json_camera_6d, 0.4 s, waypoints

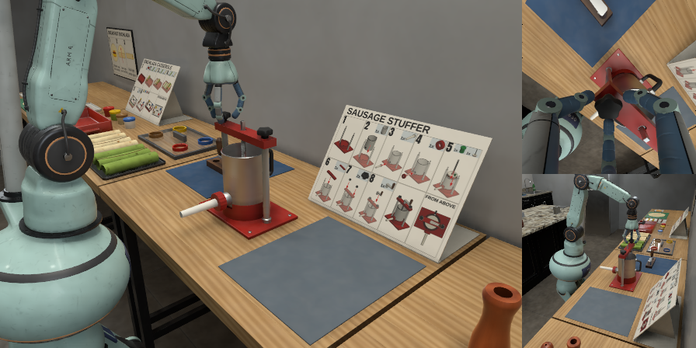R -104 -163 1143, 3 92 40, 80 22 -56, 49, tips 0 -32 146, 28 16 146, -29 16 147. Base. Camera 566, -3 -92 -40
{"arm": {"position": [-0.104, -0.163, 1.143], "rotation": [0.599, -0.332, 0.729, 0.801, 0.218, -0.558], "gripper": 0.049, "thumb": [0.000, -0.032, 0.146], "index": [0.028, 0.016, 0.146], "middle": [-0.029, 0.016, 0.147]}, "base": [0.000, 0.000, 0.000]}

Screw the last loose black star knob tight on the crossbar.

{"arm": {"position": [-0.104, -0.162, 1.143], "rotation": [-0.206, -0.384, 0.900, 0.978, -0.105, 0.179], "gripper": 0.049, "thumb": [0.000, -0.032, 0.146], "index": [0.028, 0.016, 0.146], "middle": [-0.029, 0.016, 0.147]}, "base": [0.000, 0.000, 0.000]}
